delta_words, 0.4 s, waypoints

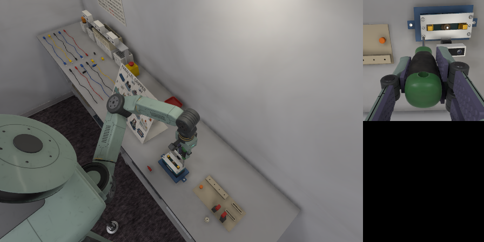R 41 854 451, 0 100 0, -62 0 78, 30. Base. Camera 1094, 2 81 59, 100 -3 0

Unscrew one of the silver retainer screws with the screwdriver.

R down 6 cw 1 close 30 B500500500
